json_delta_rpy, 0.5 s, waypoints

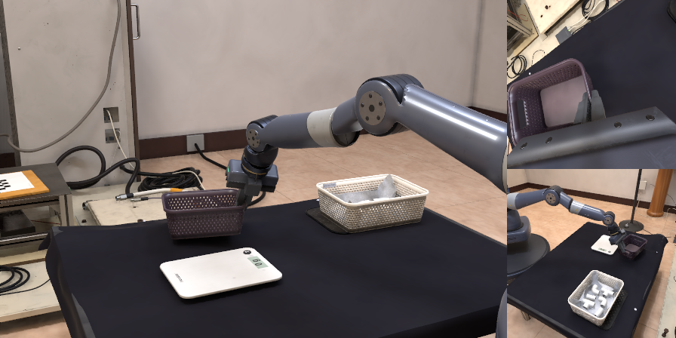R 737 -410 93, 39 -32 -86, -83 -52 -19, 4. Camera 225 860 577, 34 -90 -28, -94 -35 0

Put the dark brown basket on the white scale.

{"arm": {"position": {"x": -62.7, "y": 108.0, "z": 15.8}, "rotation": {"roll": 0.1, "pitch": -0.5, "yaw": 3.0}, "grip": 0.00}}
